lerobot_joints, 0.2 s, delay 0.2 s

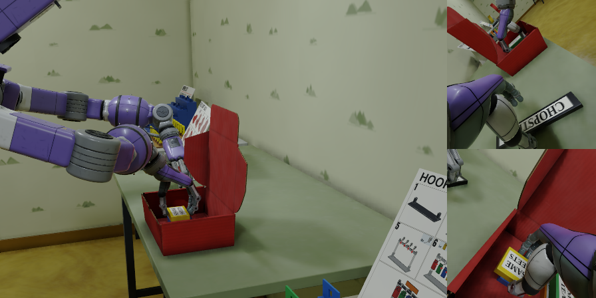R joints 99 26 -90 98 36 -74 77, 560 -15 843, 0 0 -100, 100 6 0, 50, tips 15 12 125, 21 77 126, 4 77 125, -12 76 122. L joints 97 45 -75 58 114 -66 -84, 605 262 849, 13 1 -99, -13 99 0, 69, tips 15 -5 125, 21 -90 126, 4 -89 126, -12 -89 122. Torso joints 407. Base. Camera 349 -1381 1305, 24 95 -21, 97 -25 -3
{"right_j1.pos": 99.1, "right_j2.pos": 25.6, "right_j3.pos": -89.6, "right_j4.pos": 98.2, "right_j5.pos": 35.8, "right_j6.pos": -74.0, "right_j7.pos": 77.1, "right_grip.pos": 53, "right_thumb_x.pos": 15.4, "right_thumb_y.pos": 11.6, "right_thumb_z.pos": 124.7, "right_index_x.pos": 20.9, "right_index_y.pos": 77.3, "right_index_z.pos": 125.6, "right_middle_x.pos": 3.7, "right_middle_y.pos": 76.8, "right_middle_z.pos": 125.2, "right_ring_x.pos": -12.1, "right_ring_y.pos": 76.4, "right_ring_z.pos": 121.9, "left_j1.pos": 97.1, "left_j2.pos": 45.4, "left_j3.pos": -75.3, "left_j4.pos": 58.0, "left_j5.pos": 113.9, "left_j6.pos": -66.1, "left_j7.pos": -83.8, "left_grip.pos": 72, "left_thumb_x.pos": 15.2, "left_thumb_y.pos": -5.4, "left_thumb_z.pos": 124.8, "left_index_x.pos": 20.9, "left_index_y.pos": -90.4, "left_index_z.pos": 125.8, "left_middle_x.pos": 3.9, "left_middle_y.pos": -88.6, "left_middle_z.pos": 125.6, "left_ring_x.pos": -12.3, "left_ring_y.pos": -88.6, "left_ring_z.pos": 121.8, "t1.pos": 407.3, "forward.pos": 0.0, "left.pos": 0.0, "turn_left.pos": 0.0}

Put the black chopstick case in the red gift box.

{"right_j1.pos": 105.6, "right_j2.pos": 31.9, "right_j3.pos": -85.6, "right_j4.pos": 107.5, "right_j5.pos": 43.1, "right_j6.pos": -78.6, "right_j7.pos": 73.4, "right_grip.pos": 70, "right_thumb_x.pos": 15.3, "right_thumb_y.pos": 5.9, "right_thumb_z.pos": 124.7, "right_index_x.pos": 21.0, "right_index_y.pos": 87.3, "right_index_z.pos": 125.6, "right_middle_x.pos": 3.7, "right_middle_y.pos": 86.8, "right_middle_z.pos": 125.2, "right_ring_x.pos": -12.1, "right_ring_y.pos": 87.4, "right_ring_z.pos": 121.9, "left_j1.pos": 94.9, "left_j2.pos": 43.1, "left_j3.pos": -77.5, "left_j4.pos": 53.6, "left_j5.pos": 116.0, "left_j6.pos": -63.2, "left_j7.pos": -88.4, "left_grip.pos": 62, "left_thumb_x.pos": 15.2, "left_thumb_y.pos": -10.7, "left_thumb_z.pos": 124.8, "left_index_x.pos": 20.8, "left_index_y.pos": -85.2, "left_index_z.pos": 125.7, "left_middle_x.pos": 3.9, "left_middle_y.pos": -84.6, "left_middle_z.pos": 125.6, "left_ring_x.pos": -12.3, "left_ring_y.pos": -84.6, "left_ring_z.pos": 121.8, "t1.pos": 408.3, "forward.pos": 0.0, "left.pos": 0.0, "turn_left.pos": 0.0}
